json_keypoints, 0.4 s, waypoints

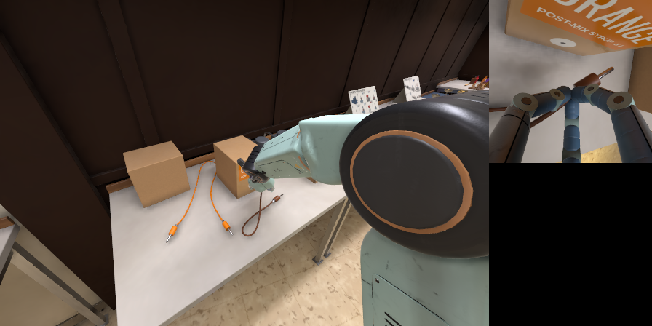R 526 -110 107, 50 -35 -79, -17 -94 31, 2, tips 0 -7 146, 8 5 143, -9 7 147. Base. Camera 63 174 564, 76 -34 -55, -41 -91 0
{"arm": {"points": [465.3, -67.9, 202.1, 527.6, -99.5, 103.9, 523.8, -120.6, 110.8], "thumb": [0.0, -7.2, 146.2], "index": [7.7, 4.7, 143.4], "middle": [-8.9, 7.3, 147.2]}, "base": [0.0, 0.0, 0.000]}

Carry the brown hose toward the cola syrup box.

{"arm": {"points": [501.2, -139.2, 220.0, 560.0, -179.2, 122.8, 554.5, -197.4, 129.0], "thumb": [0.0, -2.1, 143.6], "index": [8.4, 4.5, 142.9], "middle": [-1.4, 1.1, 142.6]}, "base": [0.0, 0.1, 0.000]}
